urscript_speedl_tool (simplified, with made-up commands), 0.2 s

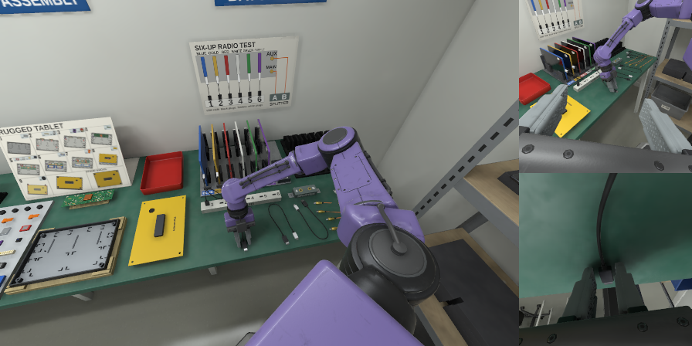R -57 716 336, 10 93 -36, 96 0 27, 27. L -384 348 21, 62 29 73, 72 18 -67, 94. Base. Head -42 47. Camera 1535, 0 73 68, 100 0 0

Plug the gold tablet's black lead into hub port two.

right: speedl(in_tool([0.000, -0.001, 0.003, 0.00, 0.00, 0.00]), a=5)
right: rq_move(183)
left: speedl(in_tool([0.000, 0.000, 0.000, 0.00, 0.00, 0.00]), a=5)
left: rq_move(0)
set_base([0.000, 0.000, 0.00])
set_head([0.00, 0.00])
